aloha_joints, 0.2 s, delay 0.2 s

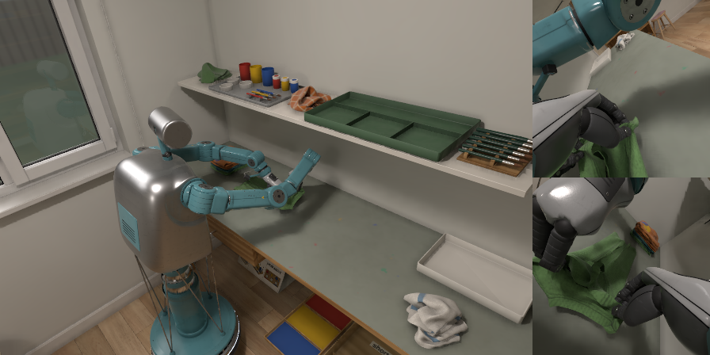R joints 75 17 -30 51 67 -96 -72, 628 -193 879, 3 -7 -100, 4 100 -7, 0, tips 15 42 123, 21 57 125, 4 57 125. L joints 89 -5 -85 71 76 -52 1, 494 -189 879, 0 -4 -100, -28 96 -4, 0, tips 17 -44 122, 22 -58 125, 5 -56 124. Torso joints 233. Base. Camera -426 -1248 1875, 54 66 -52, 74 -67 -9
[1.545, -0.088, -1.483, 1.233, 1.327, -0.913, 0.024, 0.00, 0.017, -0.044, 0.122, 0.022, -0.058, 0.125, 0.005, -0.056, 0.124, 1.308, 0.303, -0.516, 0.882, 1.176, -1.674, -1.250, 0.00, 0.015, 0.042, 0.123, 0.021, 0.057, 0.125, 0.004, 0.057, 0.125, 0.233, 0.000, 0.000, 0.000]

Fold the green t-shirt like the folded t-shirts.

[1.623, 0.042, -1.489, 1.395, 1.391, -0.887, 0.082, 0.00, 0.021, -0.076, 0.103, 0.019, -0.032, 0.112, 0.005, -0.045, 0.118, 1.359, 0.264, -0.558, 0.974, 1.130, -1.721, -1.132, 0.00, 0.021, 0.077, 0.102, 0.019, 0.030, 0.111, 0.005, 0.043, 0.118, 0.233, 0.000, 0.000, 0.000]
